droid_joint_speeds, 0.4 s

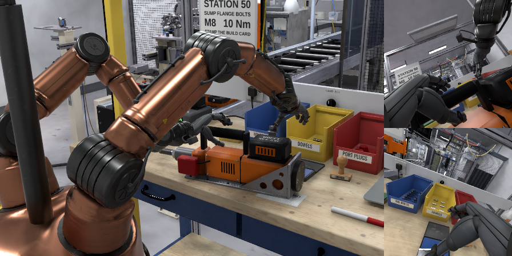R joints -4 49 -17 72 48 13 -27, 714 -191 174, 25 42 -87, 94 -32 12, 81, tips 13 -16 101, 18 89 104, 3 90 105, -11 90 102. L joints 0 57 19 116 -4 -72 -10, 578 -57 155, 66 -48 -57, -69 -12 -71, 59, tips 13 -3 105, 18 -74 105, 4 -76 105, -10 -76 102. Torso joints 180. Camera -472 -811 619, 72 61 -33, 63 -77 -4

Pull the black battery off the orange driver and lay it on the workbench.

[-0.02, 0.50, -0.23, -0.69, -0.04, 0.23, 0.32, 0.00, 0.000, 0.008, 0.003, 0.000, 0.000, 0.000, 0.000, 0.000, 0.000, 0.000, 0.000, 0.000, 0.00, 0.00, 0.00, 0.00, 0.00, 0.00, 0.00, 0.42, 0.000, -0.012, 0.000, 0.000, 0.013, 0.000, 0.000, 0.016, 0.000, 0.000, 0.016, 0.000, 0.000]
